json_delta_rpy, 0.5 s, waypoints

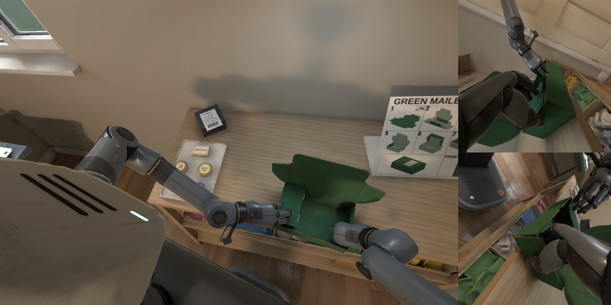R 422 -255 812, 49 -14 -86, -16 96 -25, 3, tips 19 40 122, 25 61 122, 6 58 123, -14 43 57. L 379 -33 862, 56 -28 -78, -13 90 -41, 44, tips 17 -18 124, 27 -79 125, 6 -76 124, -13 -41 67. Base. Camera 112 -113 1649, 45 36 -82, 44 -89 -15

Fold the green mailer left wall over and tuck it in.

{"right": {"position": {"x": -1.7, "y": -2.4, "z": -7.7}, "rotation": {"roll": -0.4, "pitch": 0.6, "yaw": 0.0}, "grip": 0.00, "thumb": {"thumb_x": 4.4, "thumb_y": 35.3, "thumb_z": -20.2}, "index": {"index_x": -0.8, "index_y": -14.0, "index_z": -5.3}, "middle": {"middle_x": 0.0, "middle_y": -15.9, "middle_z": -8.5}, "ring": {"ring_x": 0.0, "ring_y": -0.6, "ring_z": 0.7}}, "left": {"position": {"x": 26.2, "y": 2.4, "z": -14.8}, "rotation": {"roll": 6.7, "pitch": -0.5, "yaw": -9.1}, "thumb": {"thumb_x": 0.1, "thumb_y": 1.1, "thumb_z": 0.0}, "index": {"index_x": 0.1, "index_y": 1.4, "index_z": 0.0}, "middle": {"middle_x": 0.0, "middle_y": -0.6, "middle_z": 0.0}, "ring": {"ring_x": 0.0, "ring_y": 0.2, "ring_z": 0.1}}}
